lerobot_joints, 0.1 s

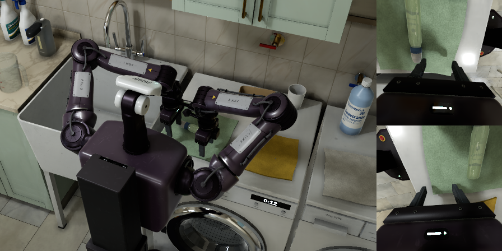R joints 130 29 -119 123 -65 22 93, 395 -99 53, 5 0 -100, 100 -5 5, 65. L joints 121 26 -110 112 -70 21 83, 430 54 59, 4 -6 -100, -100 5 -5, 65. Torso joints 616. Base. Camera -737 -508 1361, 65 28 -70, 41 -91 1
{"right_j1.pos": 130.2, "right_j2.pos": 28.7, "right_j3.pos": -119.1, "right_j4.pos": 122.8, "right_j5.pos": -64.9, "right_j6.pos": 21.8, "right_j7.pos": 93.4, "right_grip.pos": 60, "left_j1.pos": 120.6, "left_j2.pos": 25.9, "left_j3.pos": -110.3, "left_j4.pos": 111.9, "left_j5.pos": -69.9, "left_j6.pos": 20.8, "left_j7.pos": 82.7, "left_grip.pos": 59, "t1.pos": 615.5, "forward.pos": 0.0, "left.pos": 0.0, "turn_left.pos": 0.0}

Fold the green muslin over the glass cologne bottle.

{"right_j1.pos": 128.1, "right_j2.pos": 26.7, "right_j3.pos": -119.5, "right_j4.pos": 121.7, "right_j5.pos": -63.6, "right_j6.pos": 19.9, "right_j7.pos": 94.3, "right_grip.pos": 60, "left_j1.pos": 120.2, "left_j2.pos": 25.3, "left_j3.pos": -111.2, "left_j4.pos": 114.0, "left_j5.pos": -70.0, "left_j6.pos": 19.0, "left_j7.pos": 84.6, "left_grip.pos": 59, "t1.pos": 615.3, "forward.pos": -0.1, "left.pos": 0.2, "turn_left.pos": 0.0}
